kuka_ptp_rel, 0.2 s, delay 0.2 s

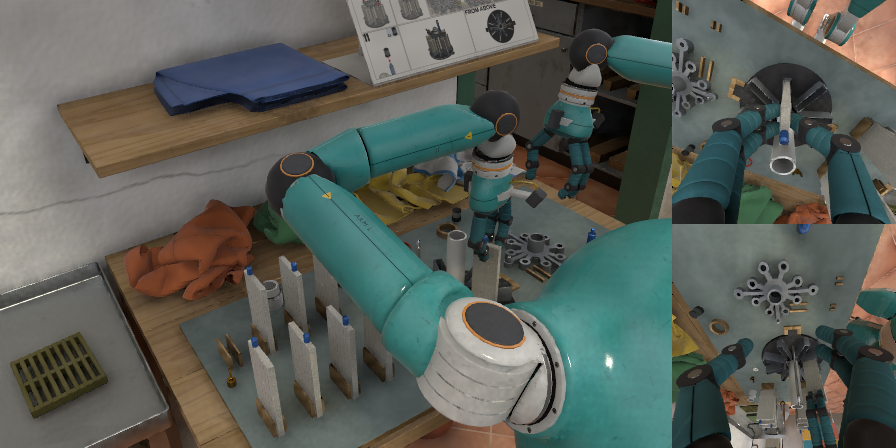R joints 98 94 -48 117 118 -90 -127, 428 -251 188, 0 26 -97, -100 0 0, 69, tips 0 -44 146, 12 42 147, -12 43 146. L joints 125 38 -66 113 -75 94 -143, 358 -39 163, 1 -3 -100, -38 92 -3, 4, tips 0 12 145, 12 -9 146, -12 -9 146. Torso joints 379. Base. Camera -257 574 753, 74 -41 -53, -51 -86 -6

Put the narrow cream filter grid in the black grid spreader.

R: GRIP(69.6)
L: PTP_REL {A1 -0.27, A2 -0.09, A3 -0.20, A4 0.17, A5 -0.35, A6 -0.19, A7 0.11}
L: GRIP(0.0)
